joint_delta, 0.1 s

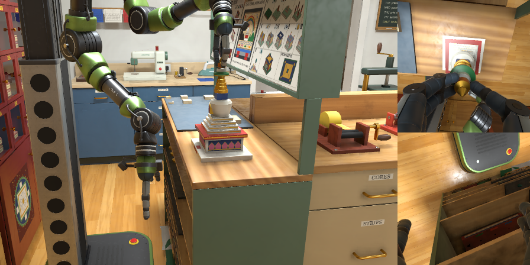R joints 45 -17 75 -32 -45 -103, 229 -388 769, 8 20 -98, 19 96 21, 126, tips 0 -88 137, 12 87 138, -12 87 138. L joints -47 34 78 27 -81 139, 473 -269 1161, 0 -1 -100, -1 -100 1, 18, tips 0 18 143, 12 -16 145, -12 -18 145. Torso joints 840. Base. Camera 202 -1360 1277, 17 94 -30, 98 -18 1

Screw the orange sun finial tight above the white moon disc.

R499500500499500501500t500500500i500500500m500500500 L506511482538467426482t500478490i500519492m500520492 B500500500
